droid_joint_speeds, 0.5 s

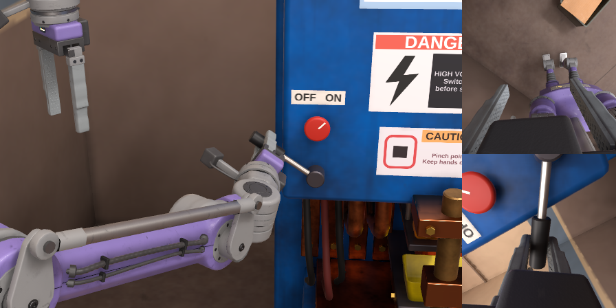R joints -14 15 100 99 32 22, 637 111 1221, 70 71 0, -41 40 -82, 22. L joints -3 2 32 0 83 3, 309 164 1342, 0 0 -100, 0 -100 0, 80. Torso joints 294. Camera -74 -723 1695, 55 72 -41, 79 -61 -2

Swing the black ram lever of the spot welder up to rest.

[0.03, 0.01, -0.08, 0.01, 0.04, 0.29, 0.83, 0.00, 0.00, 0.00, 0.00, 0.00, 0.00, 0.00, 0.000]
